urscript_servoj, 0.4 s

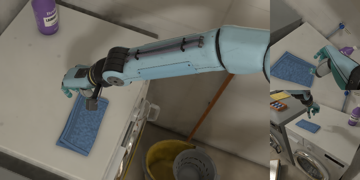R joints 18 45 46 103 -49 13 9, 832 167 957, 1 0 -100, 71 71 1, 23, tips 15 20 124, 15 73 126, 6 43 74, -10 41 66, -21 39 60. Torso joints 641. Camera 391 271 1754, 43 -29 -85, -41 -90 10
servoj([0.3203, 0.7835, 0.8038, 1.8037, -0.8536, 0.2250, 0.1572])
rq_move(193)
set_thumb([0.015, 0.020, 0.124])
set_index([0.015, 0.073, 0.126])
set_middle([0.006, 0.043, 0.074])
set_ring([-0.010, 0.041, 0.066])
set_little([-0.021, 0.039, 0.060])
set_torso([0.641])

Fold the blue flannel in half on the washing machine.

servoj([0.5893, 0.7267, 1.0097, 1.9146, -0.7871, 0.2957, 0.0246])
set_index([0.015, 0.074, 0.126])
set_ring([-0.010, 0.040, 0.066])
set_little([-0.022, 0.040, 0.059])
